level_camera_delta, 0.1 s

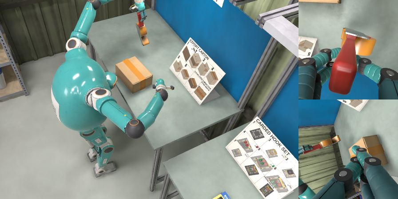R 138 1279 1186, 0 43 90, 0 90 -43, 0, tips 0 22 143, 12 15 156, -12 17 157. L 12 1182 1689, 15 98 9, -56 1 83, 9, tips 0 13 143, 12 -18 147, -12 -9 144. Base. Camera 1571, 5 78 62, 100 -6 0

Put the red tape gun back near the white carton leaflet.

R500500499500500500500t500516489i500496499m500494499 L500498499501500500492t500472482i500530485m500515492 B500492500
